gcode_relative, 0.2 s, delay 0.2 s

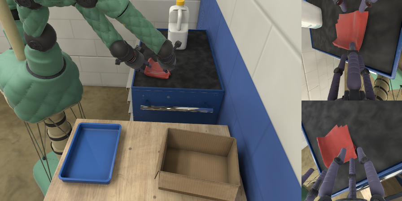R 513 -433 1029, 53 35 -77, 64 -76 10, 33. L 427 -347 1030, 68 15 -72, -24 -88 -40, 37. Camera -200 -1089 1677, 50 55 -67, 75 -67 0

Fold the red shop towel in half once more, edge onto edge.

T1 G91 G1 X18.6 Y15.2 Z-1.5 A-0.1 B5.7 C-5.3 S33.4
T2 G91 G1 X23.9 Y17.2 Z-2.7 A0.1 B7.8 C-9.5 S37.4
